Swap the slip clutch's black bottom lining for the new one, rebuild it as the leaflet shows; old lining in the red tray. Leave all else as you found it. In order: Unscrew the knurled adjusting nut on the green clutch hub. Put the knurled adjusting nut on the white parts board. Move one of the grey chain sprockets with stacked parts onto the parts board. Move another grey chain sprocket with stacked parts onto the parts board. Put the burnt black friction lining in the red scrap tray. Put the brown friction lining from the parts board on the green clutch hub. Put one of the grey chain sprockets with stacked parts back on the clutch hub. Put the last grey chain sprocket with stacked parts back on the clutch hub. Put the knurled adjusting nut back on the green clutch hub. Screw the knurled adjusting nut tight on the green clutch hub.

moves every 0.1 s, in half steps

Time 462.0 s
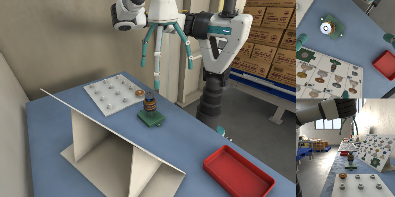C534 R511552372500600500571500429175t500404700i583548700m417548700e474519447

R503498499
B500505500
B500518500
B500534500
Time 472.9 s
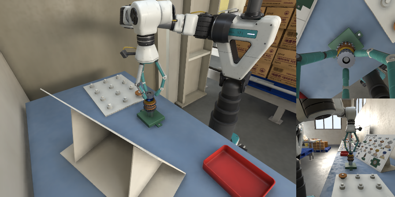C534 R498586391500600500565500576043t500473699i523515699m475515699e478524480

R502498501500658500500m499500500
R503498499500658500500t500498500i501500500e503484507
R503498499500660500500t500498501i501500500
R503496499500660500500
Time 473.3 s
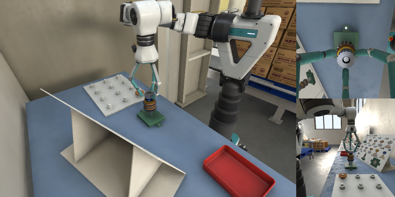C534 R497586391500600500600500500046t500471699i525515699m475515699e479521480

R504496501500660500500i501500500e504484508
R503498499500658500500
R503498499500658500500
R503498499500658500500e504482508
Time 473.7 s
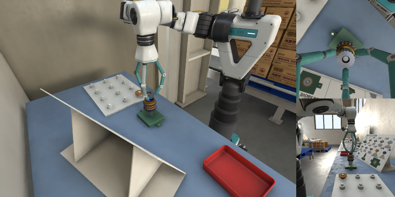C534 R498586391500600500565500424046t500470700i525515699m474515699e479519481

R503498499500658500500
R503496499500660500500
R504496501500660500500e504484508
R502498501500660500500
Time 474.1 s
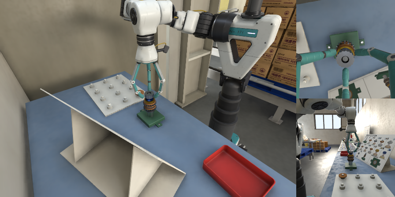C534 R498586391500600500483500401046t500470700i525515699m474515699e480516481

R502498501499658502500
R503498499500658500500e505482506
R503496499500658500500
R503496499500660500500
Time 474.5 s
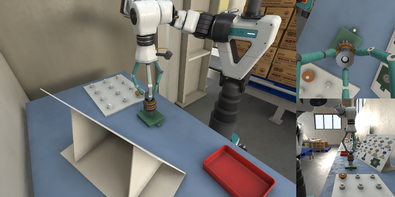C534 R497585391500600500414500449046t500470700i525515699m474515699e481513481

R504496501500660500500e507480505
R504498501500658500500
R504498501499658502500
R503498499499644502500e507482505
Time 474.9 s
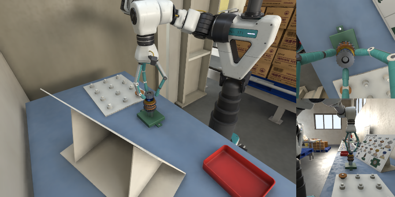C534 R498586391500600500405500532046t500470700i525515699m474515699e482509481

R503498499499622502500
R503498499500586500500
R503498499500550500500
hold
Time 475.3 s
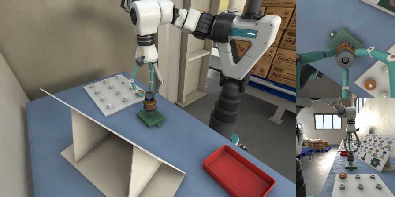C534 R497586391500600500430500572046t500470700i525515699m474515699e483507481

hold
hold
hold
R504498501500496500500t500503500i498499500m502499500
R503498502500492500500t500505500i494496500m504498500
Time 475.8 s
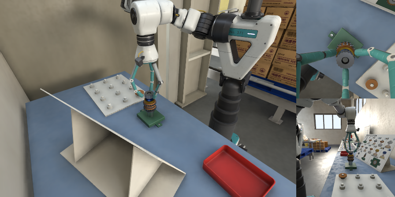C534 R497586391500600500431500572044t500472700i524514699m475514699e483507481

R503498502500484500500t500505500i492495500
R502498501500474500500t500505500i497498500m504498500
R503498499500452500500t500501500i501501500m504497500e498506503
R503498499500428500500t500502500i499499500m501499500
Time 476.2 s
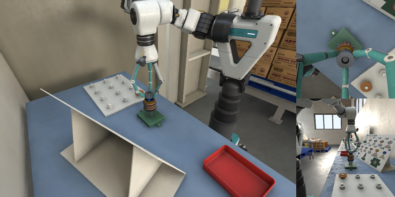C534 R498586391500600500420500559037t500475700i521513699m478512700e483508482

R503498499500396500500t500508498i489493497m510495497
R503498499500370500500t500515495i482489494m518493494e493520503
R502498501500354500500t500516495i481488493m521492493
R502496501500346500500
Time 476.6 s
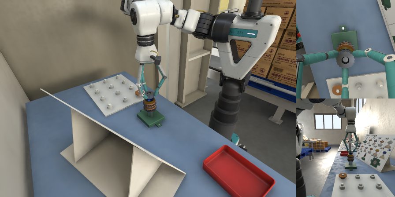C534 R498586391500600500400500495034t500477699i520511699m479511699e482510481

R502496501499344502500t500516495i479487493m522491493e492526504
R502496501500342500500t500518494i476486491m524489491
R502496501500342500500t500521493i473485489m526487490e494520501
R500496500500342500500
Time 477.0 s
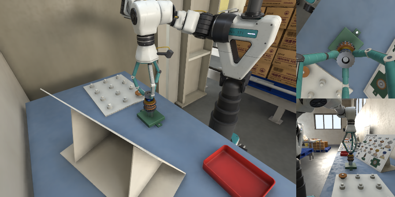C534 R498586391500600500439500421033t500477699i520511699m480511699e481514481

R501496498500342500500
R501496498499342502500e496518499
R501496498499342502500
R501496498499342502500
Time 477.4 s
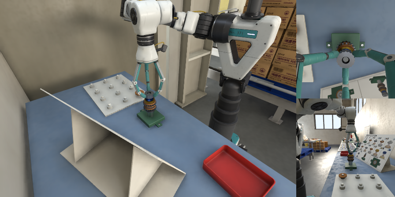C534 R498586391500600500520500402033t500477699i520511699m480511699e480516481

R501496498502342501500e496518499
R501496498502342501500
R501496498502342501500
R501496498500342500500e497518501
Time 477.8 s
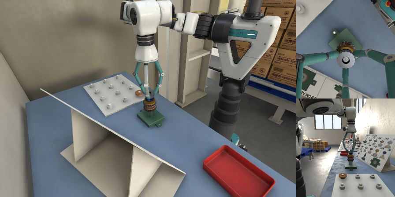C534 R498586392500600500587500451033t500478699i520512699m480512699e479519481

R503496499499342502500
R504496498499342502500t500519494m526487490
R504496498499342502500e496518502
R503496499500342500500
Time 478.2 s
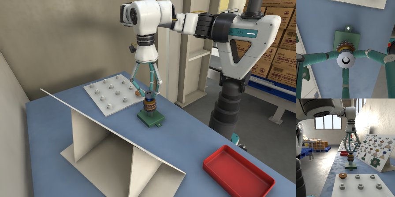C534 R497586391500600500594500534033t500478698i520512699m480512699e478522480

R503496499500342500500
R503496499500342500500e497518501
R503496499499342502500
R504496501499346502500e498514503
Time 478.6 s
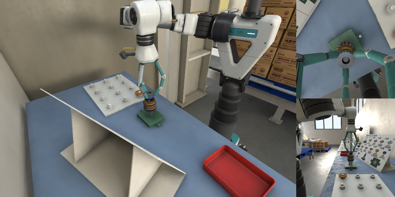C534 R497585391500600500535500594033t500478698i519512699m479512699e478525480

R504496501499366502500
R503496499500394500500
R502496501500434500500
R502496501500466500500
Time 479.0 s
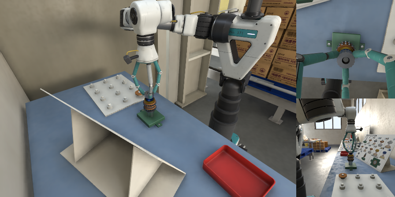C534 R498585391500600500480500598033t500478699i519512699m479512699e478527479

Rt500518495i473484489m528488490
hold
hold
hold
R503496499500506500500t500510498i486492496m514494496
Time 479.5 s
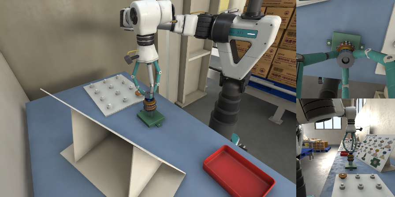C534 R498585391500600500477500597033t500478699i519512699m479512699e478527479

R503496499500514500500t500501500i500500501m500500501
R503496499500538500500t500499500i501501500m499500500e501494506
R502498501500564500500t500499500i501501500m499500500
R503498502500600500500t500498499i501501499m499500499
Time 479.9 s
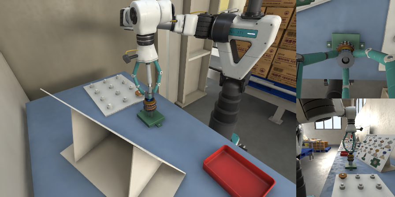C534 R497585391500600500493500600037t500476699i521512700m478513700e478526480

R504498501500628500500t500497500i502502500m498501500e502488508
R503498499500646500500t500496500i503502500m497501500
R503498499500656500500t500498500m497501500
R503498499500658500500t500498500i502501500m498501500e504482505
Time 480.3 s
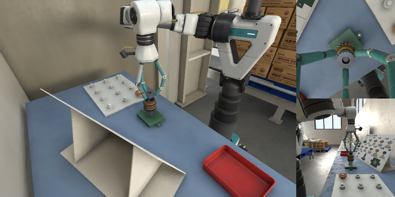C534 R497585391500600500562500579044t500472699i524514699m475514700e478524480

R504498501500660500500i502501500
R504496501500660500500
R504498501500660500500e502484504
R503498499500660500500
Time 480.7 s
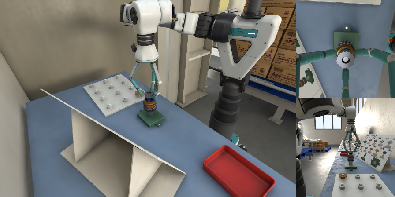C534 R498585391500600500600500503046t500471699i526515700m474515700e479521481

R503498499500660500500
R503496499500660500500e504484505
R503496499500660500500
R503498499500660500500e505480503
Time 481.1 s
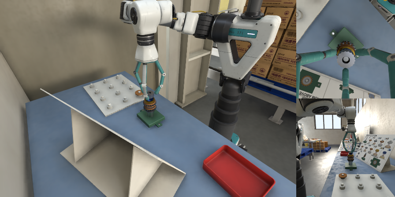C534 R497585391500600500567500425046t500471699i526515700m474515700e479518481

R503498499500660500500
R503498499500660500500
R503496499500660500500e505482503
R504496501500660500500
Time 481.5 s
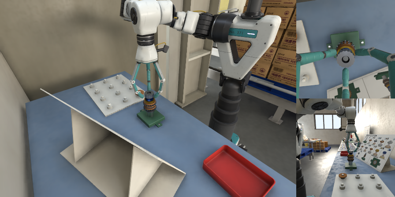C534 R497585391500600500486500401046t500471699i526515700m474515700e480516481

R504498501500660500500
R503498499498660499500e505484511
R502498501498660499500
R502498501500662500500e507478507
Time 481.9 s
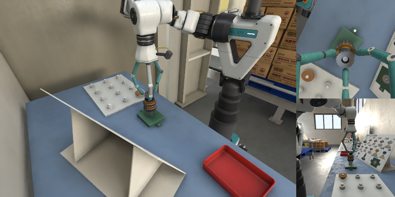C534 R497585391500600500415500447046t500471699i526515700m474515700e481512481

R504496501500662500500
R503498499500660500500
R503498499499656502500e508478503
R503498499499634502500
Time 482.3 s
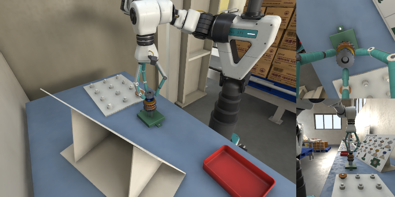C534 R497585391500600500405500532046t500471699i526515700m474515700e482509482

R504496501500606500500
R504496501500568500500
hold
R503498499
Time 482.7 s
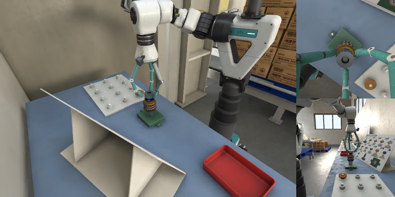C534 R497585391500600500430500572046t500471699i526515700m474515700e483507482

hold
hold
hold
R503498499500496500500t500504501i496497500m504498500
R503498499500490500500t500509501
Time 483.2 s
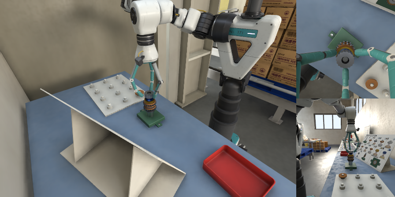C534 R498585391500600500431500572042t500473700i524514700m476514700e483507482

R503498499500482500500t500504500i496497500m504498500
R502498501500472500500i496498500m504497500
R502498501500452500500i496498500m501500500
R502498501500428500500t500505499i496498499m505498499e497510501
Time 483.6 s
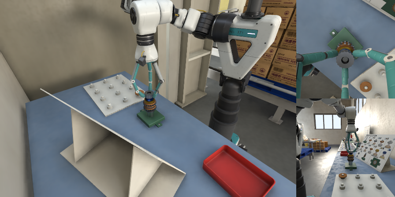C534 R497585391500600500419500559038t500474700i521512700m477512700e482508482

R503498499502396501500t500514496i487492495m515494495
R504498501502372501500t500518495i483489493m519490493
R504498501500354500500i484489494e493520503
R502496501500346500500i485488494m517490494
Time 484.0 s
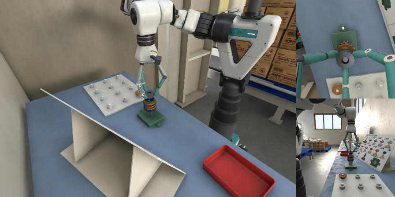C534 R498586391500600500400500494034t500477699i519512699m479512699e482510481

R502496501500344500500t500517495i484487494m518489494
R502496501500342500500t500519495i481486493m520488493
R502496501500342500500t500521493i478485491m523486491e493524503
R502496501500342500500t500522493i477484490m524486491
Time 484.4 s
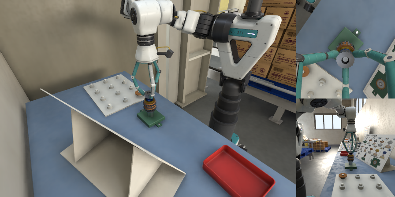C534 R498585391500600500439500421033t500477699i519511699m480512699e481514481

R502496501500342500500
R500496500500342500500m523485491e495518504
R500496500500342500500
R500496500499342502500t500519494i479485491m520486492
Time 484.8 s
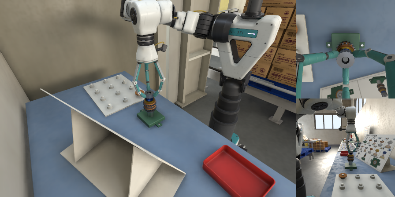C534 R498585391500600500521500402033t500477699i519511699m480512699e480516481

R500496500499342502500t500521493i477483490m523485491e496518499
R500496500500342500500
R501496498500342500500t500521494m523484491
R501496498500342500500e497518498
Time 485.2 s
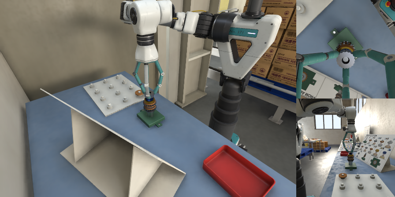C534 R498585392501600500588500452033t500477699i520512699m480512699e479519481

R501496498499342502500
R501496498499342502500
R501496498499342502500e497516501
R501496498500342500500
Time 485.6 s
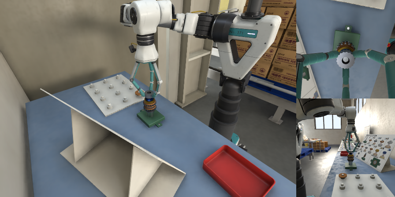C534 R497585392500600500594500535033t500478699i519512699m480512699e478522481

R503496499500342500500
R503496499500342500500t500520494i478481490m524483490e498516496
R503496499499342502500
R503496499499346502500t500514497i486486494m516488494
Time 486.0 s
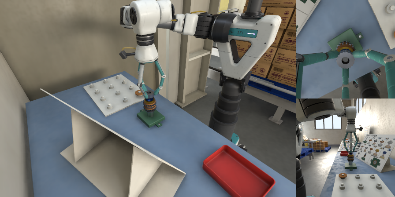C534 R497585391500600500534500594033t500477699i519512699m479512699e478525480

R503496499499368502500t500516496i483484493m519487493e498514503
R503496499500394500500t500515496i486486494m516488494
R503496499500434500500
R503496499500464500500t500518495i484485493m519487493
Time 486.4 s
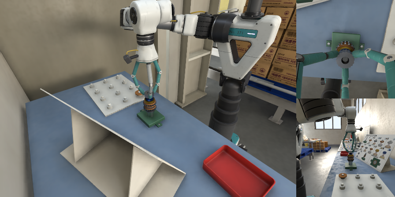C534 R497585391500600500480500598033t500477699i519511699m479511699e478526480

Rt500515496i486486494m516489494
Rt500516495i485485493m518488493
Rt500519494i482484492m520487492
Rt500521494i480483491m523485491
R503498499500504500500t500511497i490491496m512492496
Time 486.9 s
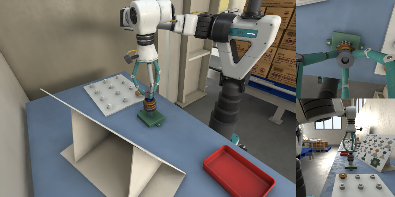C534 R497585391500600500476500597033t500477699i519511699m479511699e478527480

R503498499500510500500t500499500i500500501m500500501
R503498499500526500500i501500500m499500500
R503498499500550500500t500498500i501501500m498500500
R503498499502582501500t500498500i502501499m498500499e501490506
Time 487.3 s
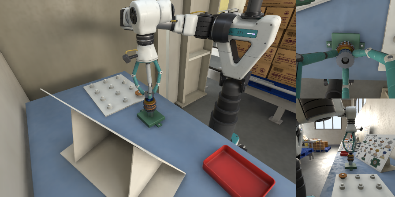C534 R497585391500600500492500600038t500474699i522511699m477513700e478526480

R503498499502614501500t500498500m498500500
R504496501500638500500t500497500i503502500m497501500
R506498499500652500500t500498500i502501500m498501500e502488508
R504498501500658500500i502502501m499501500
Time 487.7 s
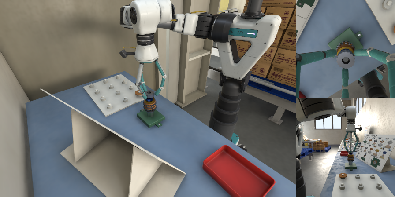C534 R497585391500600500561500579044t500471699i524513699m474514699e478524480

R503498499500660500500t500499500i502502500m500501500e504482505
R503496499502660501500
R503496499500662500500i501501500
R503496499500662500500e502484504
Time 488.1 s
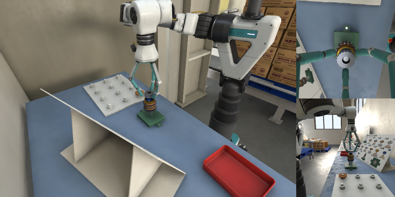C534 R497585391500600500600500503046t500470699i526515699m475515699e479522480

R503498499500662500500
R503498499500660500500
R504498501500660500500e504484505
R503498499500660500500
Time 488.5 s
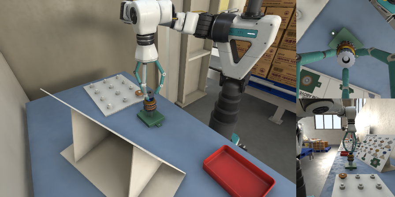C534 R497585391500600500567500425046t500470699i526515699m475515699e479519481

R504498501500660500500e505478506
R504498501500660500500
R503498499500660500500
R502498501500662500500e505484503
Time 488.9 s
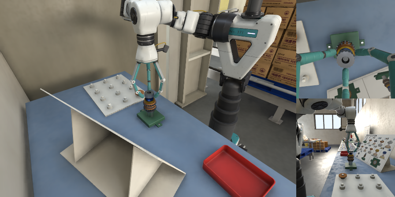C534 R498585391500600500485500401046t500470699i526515699m475515699e480516481

R502496501500662500500
R503496499500662500500e507478505
R503496499500660500500
R503498499500660500500
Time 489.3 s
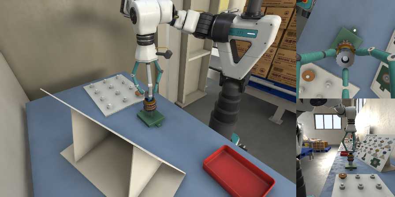C534 R497585391500600500414500448046t500470699i526515699m475515699e481512481

R504498501500660500500e507480505
R503498499500660500500
R503496499499660502500
R503498499499648502500e507482505
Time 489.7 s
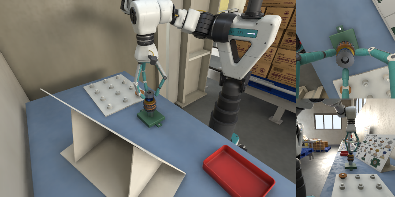C534 R497585391500600500405500532046t500470699i526515699m475515699e482509481

R503498499499622502500
R503498502500586500500
R504496501500550500500
hold
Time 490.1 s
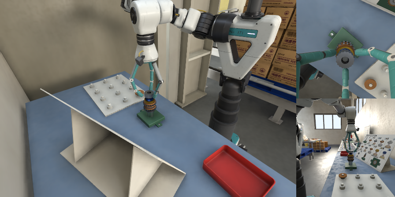C534 R497585391500600500430500572046t500470699i526515699m475515699e483507482

hold
R503498499
hold
Rt500502500i498499500m502499500
R503498499500496500500t500508500i493496500m504498500
R503498499500492500500t500509500i492495500
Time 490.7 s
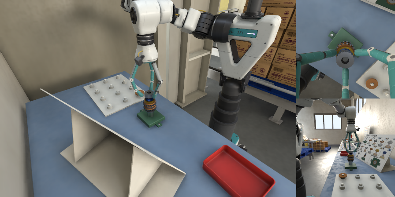C534 R497585391500600500432500573042t500473699i524514699m476514699e483507482

R503498499500484500500t500504500i496498500m504498500
R502498501500472500500t500499500i501500500m501500500
R502498501500452500500t500508498i491494497m510494497
R502498501500428500500t500516495i482488494m519490494e497510505
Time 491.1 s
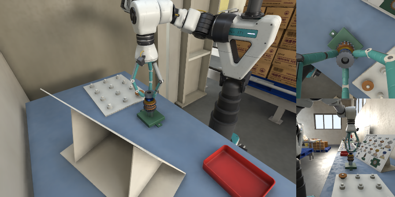C534 R497585391500600500423500563036t500475700i520512699m478512699e483508482

R504498501500396500500t500517495i482489494
R503496502500370500500
R503496502500354500500t500517495i481488493m520489493e492524504
R502496501500346500500t500517495
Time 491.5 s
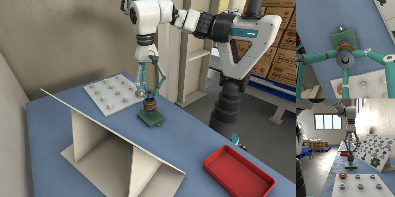C534 R498585391501600500400501506033t500477699i519511699m479512699e482510482

R502496501499344502500t500519494i478486491m522488492e494520505
R502498501499342502500t500521493i475485490m525486490
R502496501499342502500
R502496501502342501500e493522503
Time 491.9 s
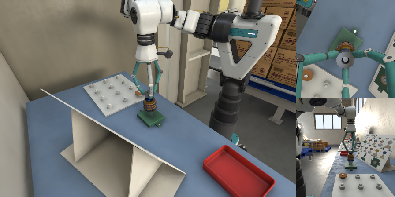C534 R498585391500600500430500428033t500477699i519511699m480512699e481513482

R500496500502342501500i475484490
R500496500502342501500
R500496500500342500500e494522501
R500496500500342500500
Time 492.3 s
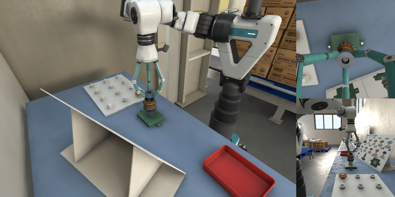C534 R498585391500600500509500400033t500477699i519511699m480512699e480517481

R500496500500342500500e496516502
R500496500500342500500
R500496500499342502500
R501496498499342502500e494516501
